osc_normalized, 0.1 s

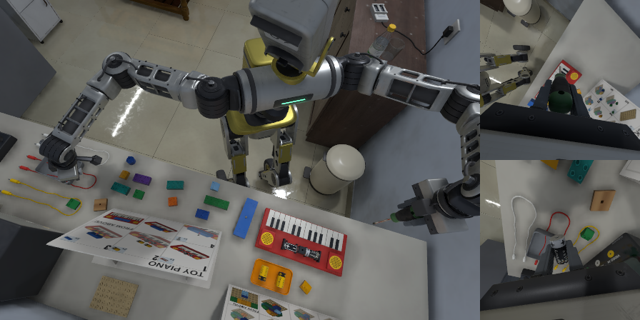R 52 -727 123, -11 -30 -95, 99 5 -13, 24. L 488 177 352, 0 0 -100, 98 -18 0, 33. Base. Camera 478 -294 937, -37 16 -92, 27 96 6

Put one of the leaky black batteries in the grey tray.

[-0.105, -0.105, -0.033, -0.032, -0.020, -0.105, 0.99, 0.000, 0.000, 0.000, 0.000, 0.000, 0.000, 0.59, 0.000, 0.000, 0.000]
